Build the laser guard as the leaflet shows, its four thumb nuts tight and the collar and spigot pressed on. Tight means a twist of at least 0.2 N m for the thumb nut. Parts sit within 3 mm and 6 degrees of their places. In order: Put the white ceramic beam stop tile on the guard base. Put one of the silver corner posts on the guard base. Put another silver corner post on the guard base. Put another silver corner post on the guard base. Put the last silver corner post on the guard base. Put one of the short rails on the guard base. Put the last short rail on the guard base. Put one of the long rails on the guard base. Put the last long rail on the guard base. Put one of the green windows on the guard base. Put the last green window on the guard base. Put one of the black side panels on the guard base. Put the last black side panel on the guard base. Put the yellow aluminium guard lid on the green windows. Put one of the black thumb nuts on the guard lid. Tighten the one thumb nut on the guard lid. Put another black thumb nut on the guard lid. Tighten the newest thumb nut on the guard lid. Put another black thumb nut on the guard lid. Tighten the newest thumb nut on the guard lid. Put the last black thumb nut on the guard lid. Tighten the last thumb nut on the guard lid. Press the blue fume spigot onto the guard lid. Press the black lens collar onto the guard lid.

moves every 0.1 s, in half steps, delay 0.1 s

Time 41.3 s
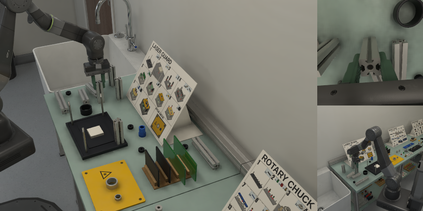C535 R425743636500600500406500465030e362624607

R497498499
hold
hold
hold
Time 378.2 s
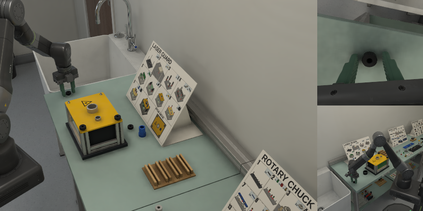C535 R385762652500600500577500564042e355634597

hold
R501498497500500500460
R501498497500500500460
R499498498500500500460
hold
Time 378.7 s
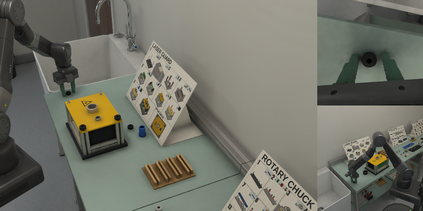C535 R385762652500600500577500564040e355634598

R499498498500500500471
hold
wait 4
R499478496
R499454496
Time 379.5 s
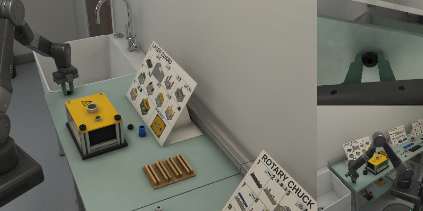C535 R385762652500600500577500564025e355634598

R501430496
R503418491500498500500
R508420479500488500500
R512430465500476500500
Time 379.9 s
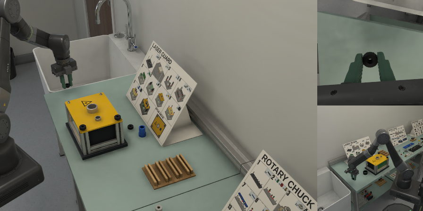C535 R385751652500600500577500564025e353628590

R513446450500462500500
R514458439500452500500
R516464432500450500500
R517464429500450500500
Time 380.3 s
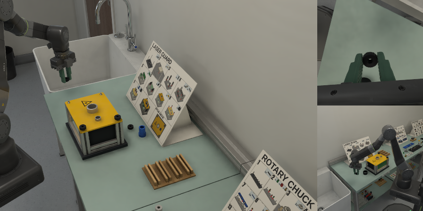C535 R388736642500600500557500582025e352621577

R515464430498450501500
R511466431498450501500
R512466433499448498500
R517466434499448498500
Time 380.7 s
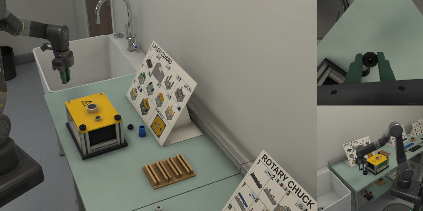C535 R391729627500600500523500597025e351616564

R520466431500450500500
R519466429500450500500
R518470427500450500500
R519478422498452501500
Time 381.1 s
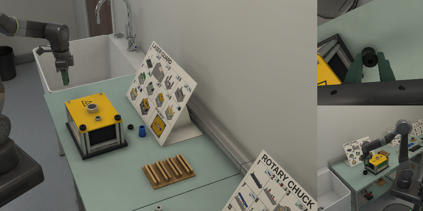C535 R395722613500600501485499599025e348612550

R522490417497454499500
R521500415499456498500
R519508422500462500500
R515512436498470501500
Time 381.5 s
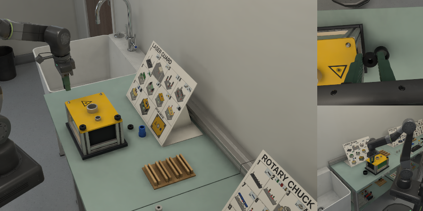C535 R399719595500600501452500587025e345610539

R510520459497484499500
R506522479499494498500
R502516493
hold
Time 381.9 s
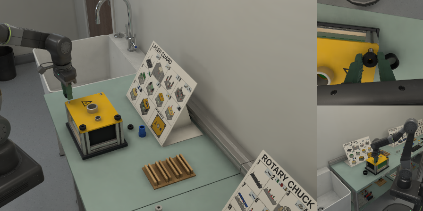C535 R402722586500600500440500580025e344610537

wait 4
R498500501
hold
hold
R500500500
